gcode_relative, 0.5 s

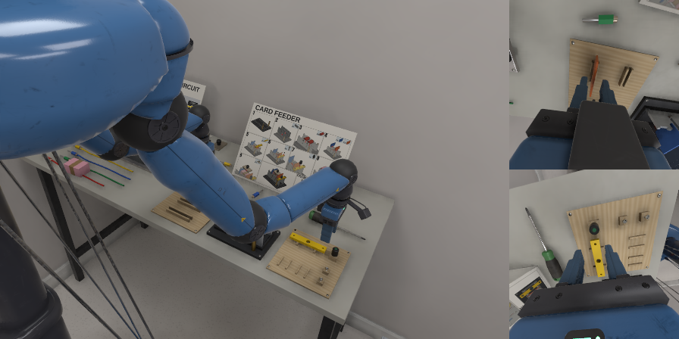R 548 -414 92, 0 0 -100, -100 0 0, 40. L 607 110 80, -1 0 -100, 0 -100 0, 26. Base. Camera -264 -582 855, 73 39 -57, 50 -86 5

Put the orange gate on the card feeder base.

T2 G91 G1 X0.2 Y1.4 Z-25.7
